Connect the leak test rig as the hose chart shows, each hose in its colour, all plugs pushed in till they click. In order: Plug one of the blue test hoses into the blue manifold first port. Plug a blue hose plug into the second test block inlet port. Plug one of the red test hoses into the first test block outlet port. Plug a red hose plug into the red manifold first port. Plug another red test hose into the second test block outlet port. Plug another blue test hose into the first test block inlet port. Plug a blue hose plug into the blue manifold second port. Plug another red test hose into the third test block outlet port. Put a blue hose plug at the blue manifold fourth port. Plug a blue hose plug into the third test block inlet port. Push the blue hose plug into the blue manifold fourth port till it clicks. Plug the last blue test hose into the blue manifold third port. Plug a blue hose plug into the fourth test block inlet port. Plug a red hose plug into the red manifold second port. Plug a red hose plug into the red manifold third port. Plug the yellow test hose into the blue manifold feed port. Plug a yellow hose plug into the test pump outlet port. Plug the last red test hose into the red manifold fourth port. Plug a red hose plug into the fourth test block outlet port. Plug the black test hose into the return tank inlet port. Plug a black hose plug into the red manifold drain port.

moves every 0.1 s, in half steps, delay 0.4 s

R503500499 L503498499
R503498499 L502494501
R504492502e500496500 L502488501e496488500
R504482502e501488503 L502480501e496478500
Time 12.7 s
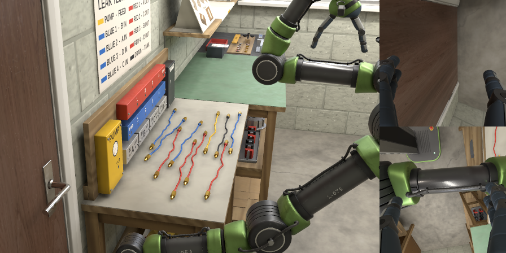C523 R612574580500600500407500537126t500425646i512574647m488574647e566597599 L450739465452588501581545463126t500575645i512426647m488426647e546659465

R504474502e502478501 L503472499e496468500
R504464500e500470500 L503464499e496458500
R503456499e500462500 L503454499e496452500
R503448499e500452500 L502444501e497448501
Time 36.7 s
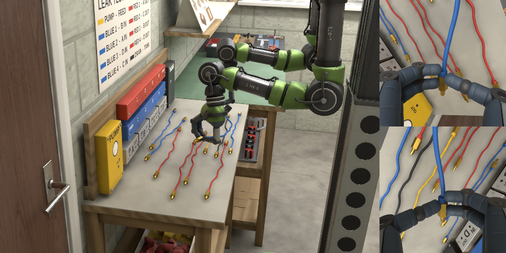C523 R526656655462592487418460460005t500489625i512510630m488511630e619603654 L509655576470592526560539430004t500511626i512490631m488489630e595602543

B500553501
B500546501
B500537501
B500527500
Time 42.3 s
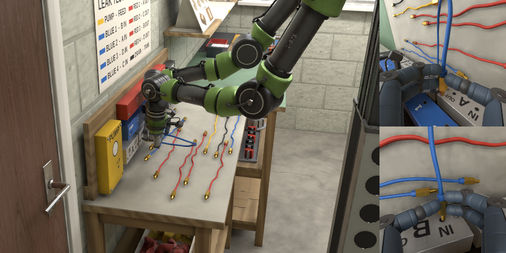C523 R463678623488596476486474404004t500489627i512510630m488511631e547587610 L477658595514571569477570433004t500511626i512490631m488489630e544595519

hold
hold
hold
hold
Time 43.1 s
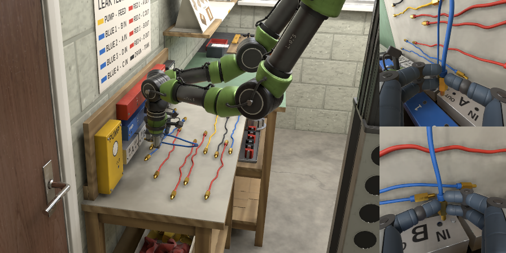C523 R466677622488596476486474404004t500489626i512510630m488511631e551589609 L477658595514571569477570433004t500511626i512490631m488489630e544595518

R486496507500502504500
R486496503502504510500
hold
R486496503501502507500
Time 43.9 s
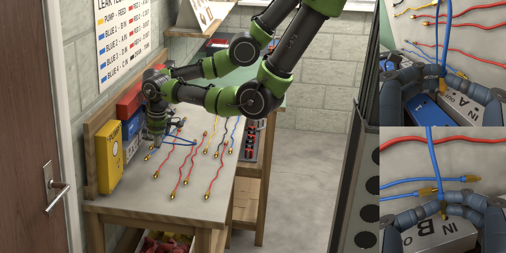C523 R463678624489596476481474405004t500489626i512510630m488511631e545585611 L477658594514571569477570433004t500511626i512490631m488489630e544595518

hold
R485490504502502510500
R482486505503504514500t500510494i500491495m500489493
R478486506503504514500
R474486509
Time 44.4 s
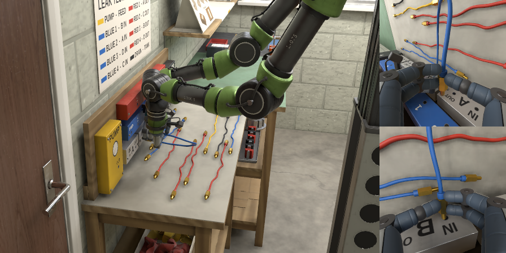C523 R463678624488596476481474405004t500489626i512510630m488511631e545585611 L477658594514571569477570433004t500511626i512490631m488489630e544595519

R470486509501502507500
R467484512
hold
hold
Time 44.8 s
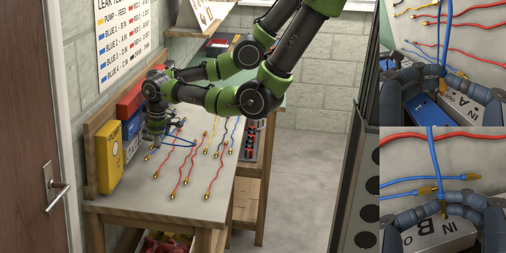C523 R463678624483596477481474405004t500489627i512510630m488511631e548587610 L477658594514571569477570433004t500511626i512490631m488489630e544595519

R467484512
hold
hold
hold
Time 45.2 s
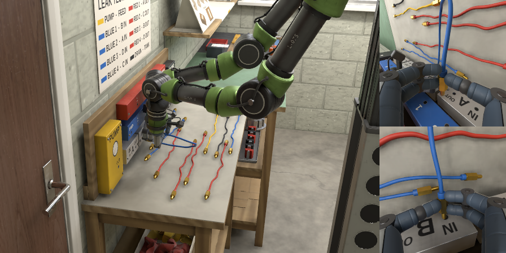C523 R463678624483596477481474405004t500490627i512511630m488512631e547587611 L478658594514571570477570433004t500511626i512490631m488489630e543595519

R472480510
R478478510
R478478510
hold
hold
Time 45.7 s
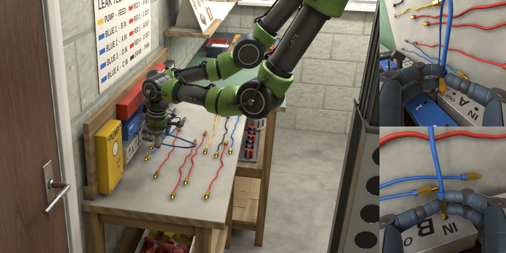C523 R462678624483596477481474405004t500490626i512511631m488512631e547587611 L478657594514571570477570433004t500511626i512490631m488489630e543595519

R477482507
hold
hold
R479486508503502512500
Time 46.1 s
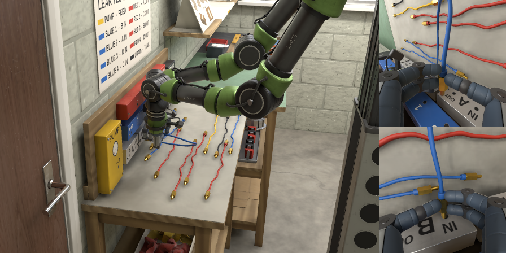C523 R463677624483596477481474405005t500490627i512511630m488512632e549588610 L477658594514571569477570433004t500511626i512490631m488489630e543595519

R480488511504504517500
R480490511504504517500
R477492507
R477494503
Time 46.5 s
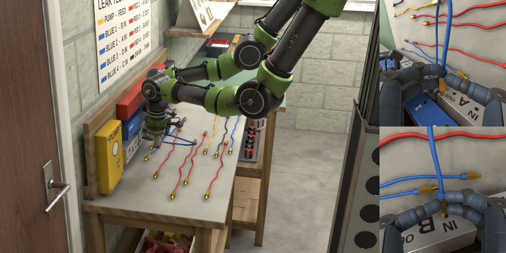C523 R463677625483596477481474405005t500489627i512511630m488512632e549588610 L477658594514571569477570433004t500511626i512490631m488489630e543595519

R476494500
R475490498
hold
R478484499
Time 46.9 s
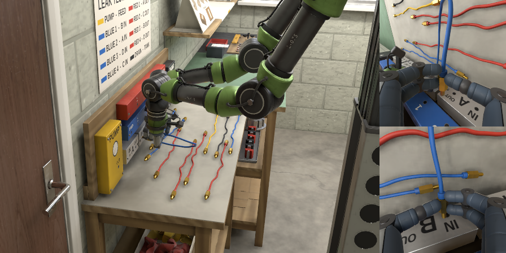C523 R463677625477595479481474405005t500489627i512511630m488512632e553590610 L477658594514571569477570433004t500511626i512490631m488489630e543595519

R480480502
R479478504
R480478506
hold
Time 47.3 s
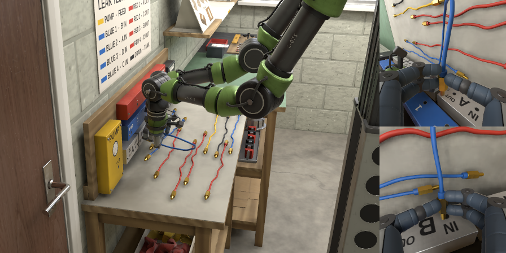C523 R462678625476595479481474405004t500489627i512511631m488511631e552590610 L477658595514571569477570433004t500511626i512490631m488489630e543595519

hold
hold
hold
R488484502
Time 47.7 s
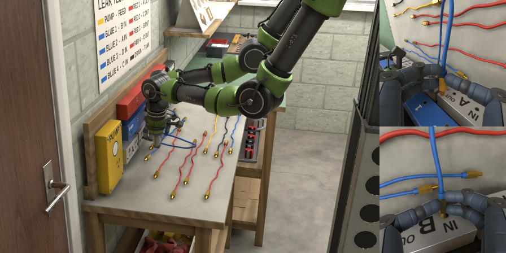C523 R463677625476595479481474405005t500489627i512511630m488511631e553590610 L477658595514571569477570433004t500511626i512490631m488489630e543595519

R498484499t500508496i500492496m500492495
Rt500503499i500497499m500497499
R498492499t500499500i500501500m500501500
R498494499t500498500i500502500m500502500
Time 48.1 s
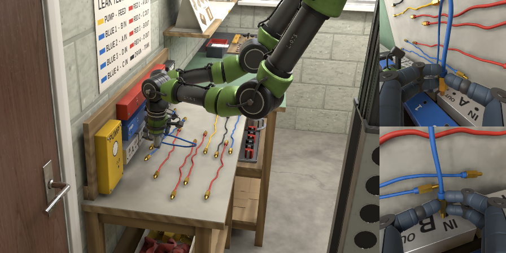C523 R463677625477595479481474405005t500489627i512511630m488511631e553590610 L477658594514571569477570433004t500511626i512490631m488489630e543595519

Rt500496500i500504500m500504500
Rt500495500i500504499m500505500
Rt500494501i500508499m500508499
Rt500495501m500506499
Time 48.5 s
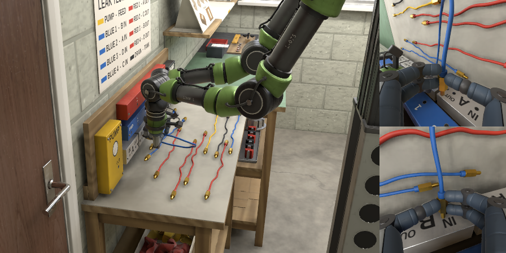C523 R463676625475595479481474405006t500488627i512511631m488512632e555592609 L477658595514571569477570433004t500511626i512490631m488489630e543595519

Rt500496501i500504500
Rt500497502m500501500
R505496498t500498501
R513484499
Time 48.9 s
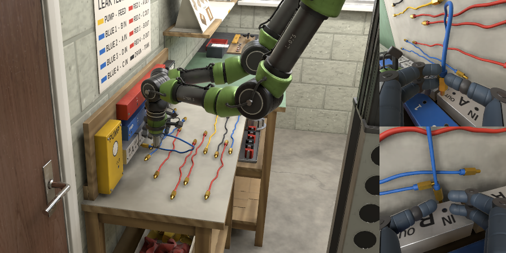C523 R462675625475594479481474405018t500483628i512517630m488518631e555592609 L477658595514571569477570433004t500511626i512490631m488489630e544595518

R523470501
R532458501
R532456501
R524468500
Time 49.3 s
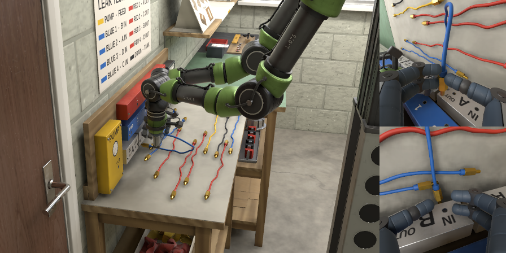C523 R462675625474594479481474405023t500479629i512520630m488520631e556592609 L477658595514571569477570433004t500511626i512490631m488489630e544595518

R513482499
hold
hold
hold
